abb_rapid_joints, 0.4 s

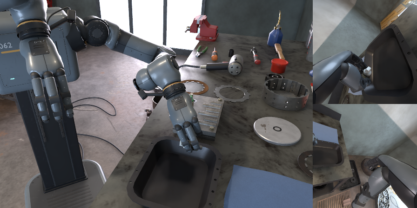R joints 97 46 -57 101 -108 98 -108, 494 34 254, 0 0 -100, 100 0 0, 96, tips 17 -13 122, 29 106 124, 6 107 125, -18 107 121. L joints 7 63 -10 126 31 -64 18, 576 337 79, 29 29 -91, -92 34 -18, 17, tips 17 -31 123, 25 -64 124, 6 -63 124, -14 -42 56. Torso joints 549. Camera 1045 9 556, -77 37 -53, 43 90 0
T_ROB_R: MoveAbsJ [96.6,46.1,-56.8,101.0,-108.4,97.8,-108.4], vmax, fine, tool0;
T_ROB_R: g_MoveTo 96.0;
T_ROB_R: Set_thumb [16.8,-12.7,121.9];
T_ROB_R: Set_index [29.1,105.9,123.5];
T_ROB_R: Set_middle [5.6,107.0,124.6];
T_ROB_R: Set_ring [-18.0,106.8,121.1];
T_ROB_L: MoveAbsJ [6.7,63.1,-10.0,126.1,31.1,-64.4,17.8], vmax, fine, tool0;
T_ROB_L: g_MoveTo 16.5;
T_ROB_L: Set_thumb [16.8,-30.8,122.6];
T_ROB_L: Set_index [25.1,-64.4,124.4];
T_ROB_L: Set_middle [5.6,-63.3,123.6];
T_ROB_L: Set_ring [-13.5,-42.4,56.3];
Set_torso [549.2];

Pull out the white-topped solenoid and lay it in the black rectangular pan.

T_ROB_R: MoveAbsJ [96.5,46.2,-56.7,101.1,-108.4,97.8,-108.3], vmax, fine, tool0;
T_ROB_L: MoveAbsJ [11.3,58.7,-25.5,119.9,10.0,-60.7,16.5], vmax, fine, tool0;
T_ROB_L: g_MoveTo 1.7;
T_ROB_L: Set_thumb [21.5,-67.0,104.8];
T_ROB_L: Set_index [23.1,-44.0,116.9];
T_ROB_L: Set_middle [5.6,-45.3,115.2];
T_ROB_L: Set_ring [-13.4,-42.4,56.2];
